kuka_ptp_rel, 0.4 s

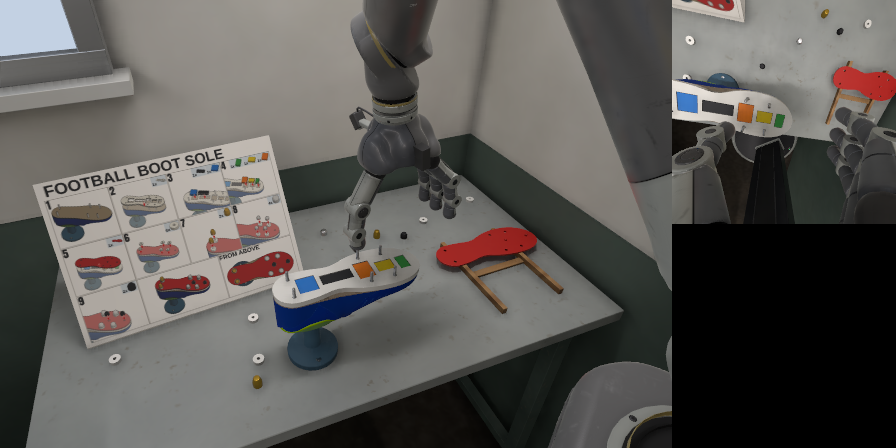R joints -16 30 -55 115 9 56 48, 461 -256 240, -5 -10 -99, -39 -91 11, 131, tips 0 -80 176, 30 76 178, 0 74 178, -30 76 178. Torso joints 805. Base. Camera 190 271 656, 48 -65 -59, -81 -59 -2

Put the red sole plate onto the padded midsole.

PTP_REL {A1 19.93, A2 0.80, A3 10.10, A4 -5.40, A5 0.45, A6 -1.12, A7 -30.69}
GRIP(102.6)
SET_thumb({thumb_x 0.0, thumb_y 8.5, thumb_z 0.2})
SET_index({index_x 0.0, index_y -15.6, index_z 0.4})
SET_middle({middle_x 0.0, middle_y -14.8, middle_z 0.3})
SET_ring({ring_x 0.0, ring_y -15.5, ring_z 0.4})
